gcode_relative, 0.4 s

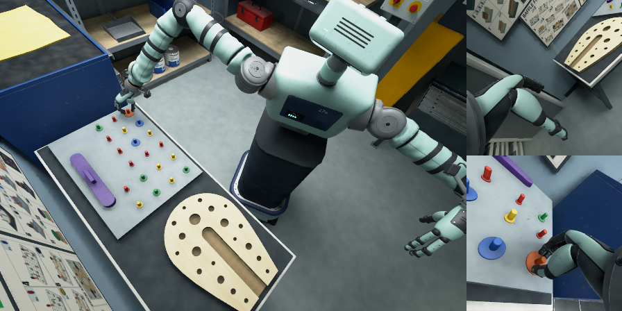R 236 -728 42, 0 0 -100, 70 -72 0, 23, tips 12 22 105, 18 57 105, 4 58 105. L 459 305 323, 0 0 -100, -91 42 0, 81, tips 13 10 103, 18 -89 104, 3 -90 105. Base. Camera 743 -134 794, -54 -8 -84, -34 93 13

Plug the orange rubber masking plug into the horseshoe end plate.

T1 G91 G1 X0.0 Y0.0 Z0.0 A0.0 B0.0 C0.0 S9.7
T1 M100 (thumb) -0.1 6.6 0.1
T1 M100 (index) 0.0 -6.3 0.1
T1 M100 (middle) 0.0 -7.4 0.8
